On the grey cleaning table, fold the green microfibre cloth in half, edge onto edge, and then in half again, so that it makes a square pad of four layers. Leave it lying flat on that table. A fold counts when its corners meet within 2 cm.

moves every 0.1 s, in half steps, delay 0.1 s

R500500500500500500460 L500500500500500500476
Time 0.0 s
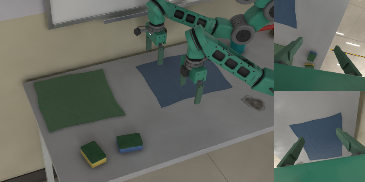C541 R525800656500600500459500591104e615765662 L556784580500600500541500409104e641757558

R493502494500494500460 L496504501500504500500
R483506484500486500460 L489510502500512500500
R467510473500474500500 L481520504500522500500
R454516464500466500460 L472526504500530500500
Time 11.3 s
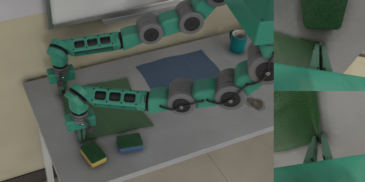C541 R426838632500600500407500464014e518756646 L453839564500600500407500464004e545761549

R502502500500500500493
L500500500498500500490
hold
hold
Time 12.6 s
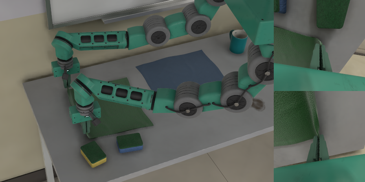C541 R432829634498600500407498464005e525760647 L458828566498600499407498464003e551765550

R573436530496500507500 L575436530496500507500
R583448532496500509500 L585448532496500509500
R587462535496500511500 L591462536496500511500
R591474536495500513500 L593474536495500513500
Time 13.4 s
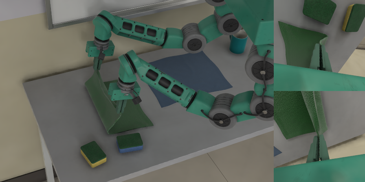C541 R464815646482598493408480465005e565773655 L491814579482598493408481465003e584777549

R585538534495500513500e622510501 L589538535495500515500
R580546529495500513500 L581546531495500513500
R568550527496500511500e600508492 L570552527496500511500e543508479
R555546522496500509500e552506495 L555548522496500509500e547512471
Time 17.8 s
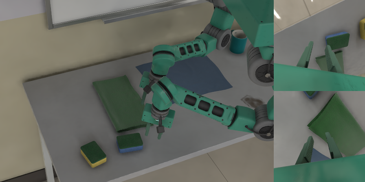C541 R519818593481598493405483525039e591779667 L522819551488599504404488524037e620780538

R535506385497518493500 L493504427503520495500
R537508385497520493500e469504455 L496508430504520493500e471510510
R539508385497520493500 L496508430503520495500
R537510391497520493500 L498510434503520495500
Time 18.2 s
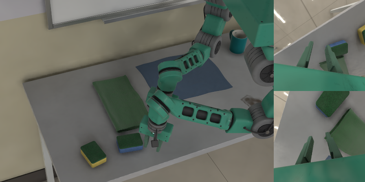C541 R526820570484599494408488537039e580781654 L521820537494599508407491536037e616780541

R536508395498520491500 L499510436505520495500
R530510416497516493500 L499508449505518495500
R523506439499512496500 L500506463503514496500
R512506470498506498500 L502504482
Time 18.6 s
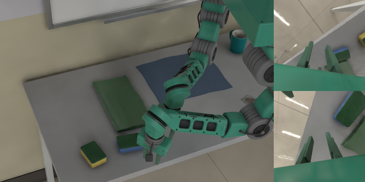C541 R533821551488599495413492549039e575780640 L520821525498599512413493548037e610781541

R504502489 L501502494
Re496532491 L500502500500500500500
hold
L500500500
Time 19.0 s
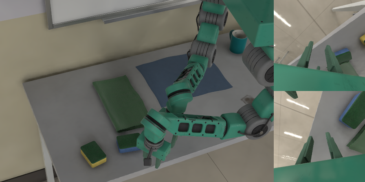C541 R535822547489599495415493552039e574779636 L520822523499599513414493551037e609781541

R500500500 B499500497
B499501489
B499502476
B498504462
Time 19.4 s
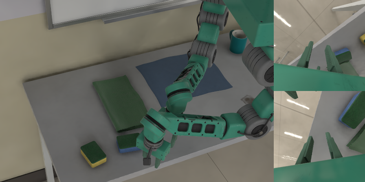C541 R534822547489599495415493552039e575779637 L520822524500599513415493552037e608781541

B498505450
B497506440
B497506432
B497507426
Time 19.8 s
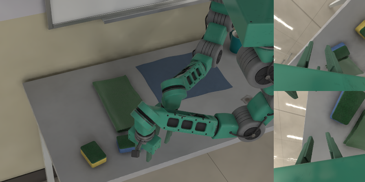C541 R529822554488599496423493563039e581779637 L512822532501599512422493563037e602781538

B497508421
B496508419
B496508420
B497507423
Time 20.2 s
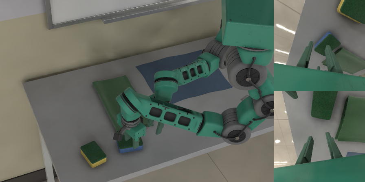C541 R523822566488599499439493579039e592779636 L501822549504599512438493578037e590781535

B497507428
B497506435
B497505443
B498504455
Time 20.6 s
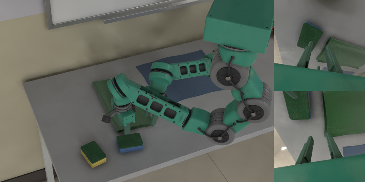C541 R519822579488599501456493590039e602779633 L495822567506599511456493590037e579781534

B499503467
B499502480
hold
hold
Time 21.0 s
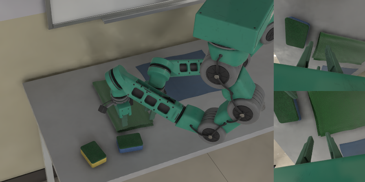C541 R519822586488599503466493594039e606779631 L493822576507599510465493594037e573781535

hold
hold
R500514500500502500500 L500514502500502500500
R502530500500504500500 L502530502500504500500
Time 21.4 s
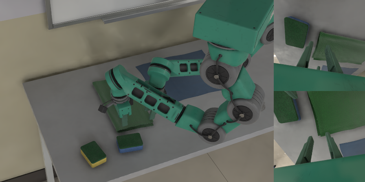C541 R519822586488599503466493594039e606779631 L493822576507599510465493594037e573781535

R504546501500504500500 L504544503500504500500
R502548498500504500500 L502548502500504500500
R500546498 L502546502
R500540500 L500542502
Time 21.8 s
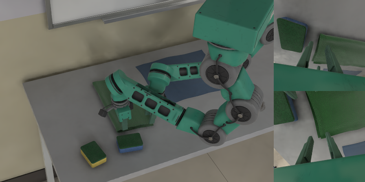C541 R520829586488599503468493595039e607781631 L494829577508599510468493594037e574783534

R500536500 L500534500
R500528500 L500528500
R500520500 L500520500
R500512502500500500492 L500512500500500500492
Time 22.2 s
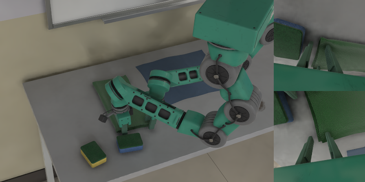C541 R520836586488599504469493595039e608783631 L494836577508599510468493595037e575785534

R501508504 L501508504
R500506508500500500484 L501506506500500500485
R498506512 L500506510
R498506512498500500480 L500506510500500500481
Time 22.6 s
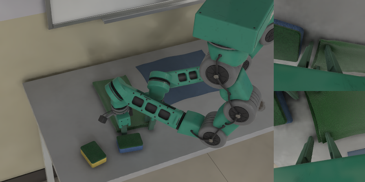C541 R519837586488599504469493595035e608783632 L493837577508599510468493595033e575785534

R498506510 L498504508
R500504508498500500491 L499504506498500500491
R500504510500500500493 L498502508498500500493
R498502512500500500495 L498504510500500500495
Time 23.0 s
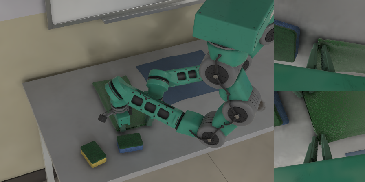C541 R518838588488599503469493595010e608783632 L493838579507599510468493595010e574785534

R498502508
hold
hold
hold
R498488508500500500490 L498488508500500500490
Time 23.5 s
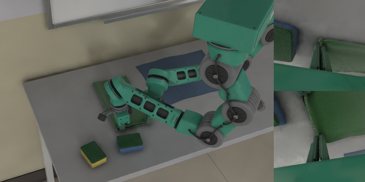C541 R518838589487599503469494595005e609784633 L492838580507599510469492595004e573785535

R492472517 L492472517
R486452530498500500500 L486454530498500500500
R482442537496500499500 L481442541
R479434549496500497500 L478432555496500499500
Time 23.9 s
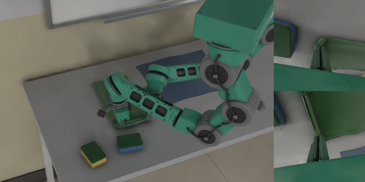C541 R517833592487599502469494595004e608783633 L491833583507599510469493595003e570785536

R479432559495498497500 L476430564495500497500
R476432564495498497500 L472430574493498496500
R473440570493498496500 L469434577491498496500
R472450574493498496500 L469442579490500498500
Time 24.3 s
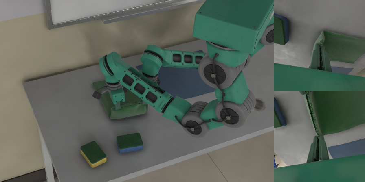C541 R513820603489599498468498595004e606780635 L487820595509599506468497595003e559779543

R471460578491498496500 L469450581491500496500
R468472585489498496500 L468460585489498496500
R464488591489498496500 L467472587489498496500
R464508593489496496500e481496512 L468490585488498498500e442440570
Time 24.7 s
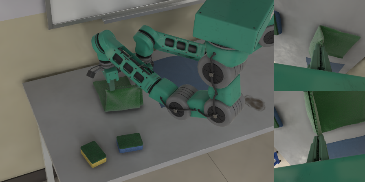C541 R507812618491599492467505594004e602777637 L481810611512599499467505594002e546770555

R467528589489496496500 L471508578488498498500e449450567
R470548582491498496500e471496522 L476526566490500498500
R472560576493498496500e477494524 L477540561492500498500
R477560563494498499500 L479548553494500499500
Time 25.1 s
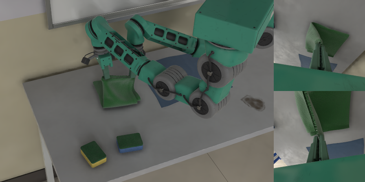C541 R500816635495599484465513593004e596776642 L475811626515599491467513593002e535760568

R483556552494500499500 L480550547496498499500
R487546540 L482544535496500499500
R490534529498500500500 L486532526
R497522514 L493520515500500502500
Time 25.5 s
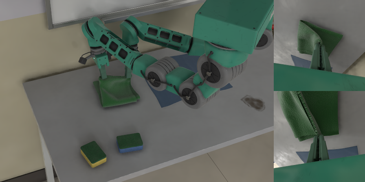C541 R496826646496598480465517592004e592776645 L472819636516598487467518593002e528758577

R499510504
hold
hold
hold
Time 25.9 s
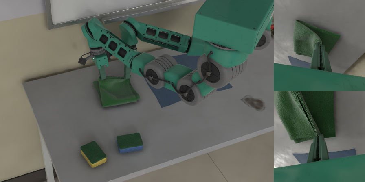C541 R496829648496598480465517592004e591776646 L471822638516598487466517593002e528757579

hold
L498500498
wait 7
R498508510500504498500e497488504 L493522513500504500500e491484514
R495516522500508498500 L490544529500508500500
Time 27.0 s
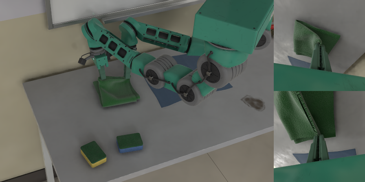C541 R496829648496598480465517592004e591776646 L471822638516598487466517593002e528757579

R493520525498508500500 L487550534500508500500
R494518519498506500500 L488540526502506502500
R496510507 L495526513
hold
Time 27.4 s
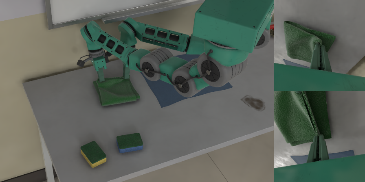C541 R494832652495598480469518593004e590775647 L469830643515598487471518594002e524753584

hold
hold
R498496512 L498498510
R494496519 L495498515
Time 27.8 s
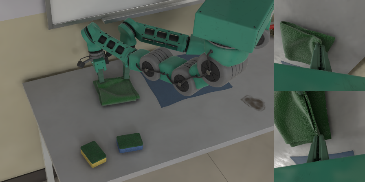C541 R494833652495598480470518594004e590775647 L468831644515598487471517594002e524753585

R494496519 L495496515
hold
hold
hold
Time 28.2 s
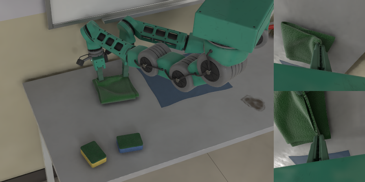C541 R493832655495598480469518594004e589774648 L468831646515598487471517594002e522750587

hold
hold
R500486500 L500486500
R500476500 L500476500
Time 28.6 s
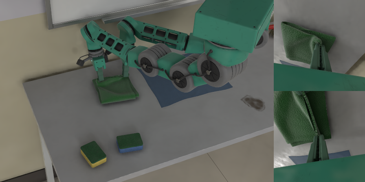C541 R494832655495598480470518594004e589774648 L468831646515598487471517594002e522750587

R496472507 L496468507
R495480513 L498474512
R495486513 L498482512
R499494506
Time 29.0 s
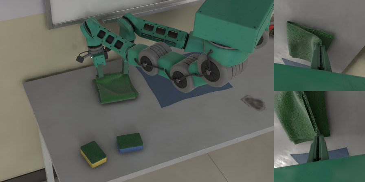C541 R493828656495598480469518594004e588773649 L467826647515598487471517594002e522748587

hold
hold
hold
hold
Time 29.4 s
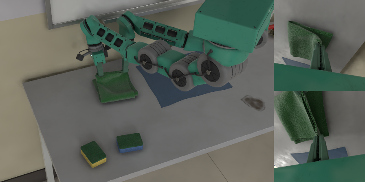C541 R493827657496598480470518594004e588773649 L467825648515598487471517594002e522747588

R500512498 L500514498
R501524494 L500528498
R503530495 L501534496
R500526498 L500528500
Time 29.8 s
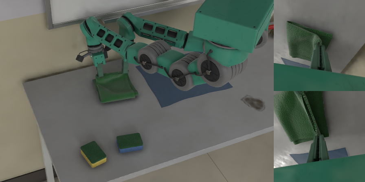C541 R493829656496598480469518594004e588773649 L467827648515598487471517594002e521748588

R500516500 L498516500
L500508500
R500500500
hold
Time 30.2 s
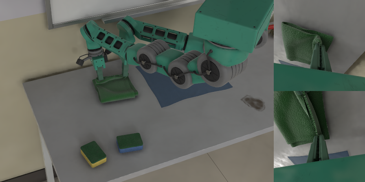C541 R493832656495598480470518594004e588774649 L467831648515598487471517594002e521748588

hold
R501488496 L501486496
R504472491 L504472491
R506454481 L506454481
R510446473 L510448471
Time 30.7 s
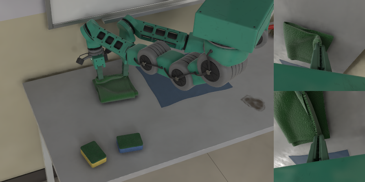C541 R493830656495598480470518594004e589774648 L467829647514598487471516594002e522749587

R511446466 L511446466
R512452462 L513452460
R512464462 L512462462
R509476469 L511476470
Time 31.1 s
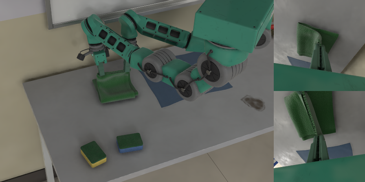C541 R495820650495598480470517594004e591773647 L469819641514598488471516594002e526753581

R504488482e501496496 L506488483e504508491
R501494494 Le500504498
hold
hold
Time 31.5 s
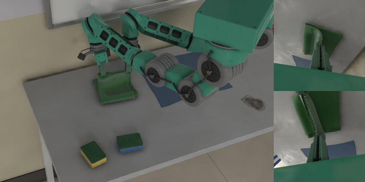C541 R496817645496598480470518594004e591772645 L471816637515598487471517594002e528755578

hold
R503480486 L503480484
R508460471 L509460469
R515440450 L514440452
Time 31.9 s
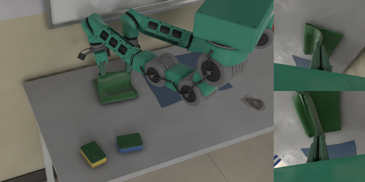C541 R497816645496598480470518594004e592772645 L471815636515598487471517594002e529755578

R521438439 L521438439
R523442431e504492491 L523442431e532476454
R523458429 L524458427
R521484431 L521482431
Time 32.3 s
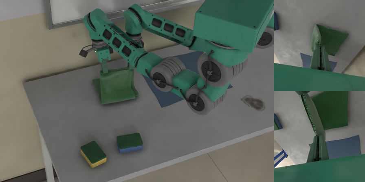C541 R500804634495598480470517594004e593770642 L474803626514598488471516594002e534753569

R519506441 L519506441
R515526460 L515526460
R506534481 L506534481
R499536506 L497538504
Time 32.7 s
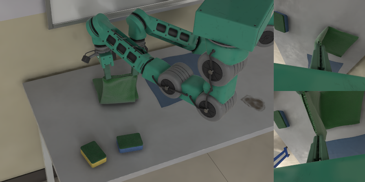C541 R504804623496598480469518594004e596772640 L478802614514598487471516594002e540754562

R491534525 L491534525
R484528548 L486528548
R478528565 L480528565
R475534579 L476534577
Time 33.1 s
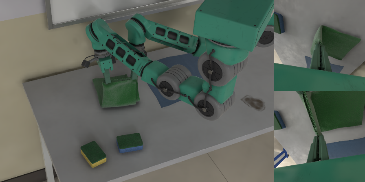C541 R502811626496598480469518594004e596774640 L477809618515598487471517594002e538757564

R474542582e489504512 L475542581e459470557
R477550579e484500519 L475548581e459472561
R477550571e484496519 L476546577e461474559
R482546557e489494512 L480544563e467488550
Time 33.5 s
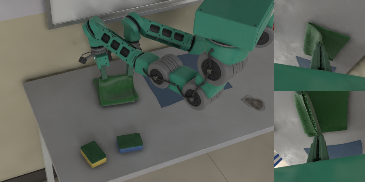C541 R498818641496598480469518594004e593774644 L472817633515598486471518594002e530752575

R487534544 L484532548
R493520523 L491520525
hold
R500502500
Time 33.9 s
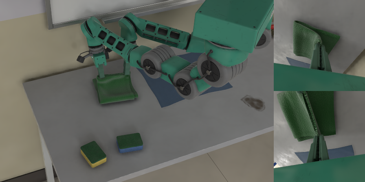C541 R495826651496598480470518594004e590773647 L469824642515598487471517594002e524749583

hold
hold
hold
R498516510 L497518516
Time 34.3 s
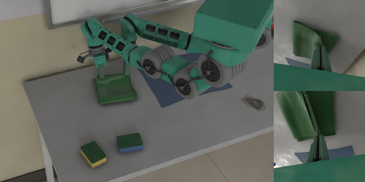C541 R495826651495598480470518594004e590773647 L469824643515598487471517594002e525749583

R496532520 L494534527
R497538526 L495540532
R495526522 L495530525
R498518510 L498522512
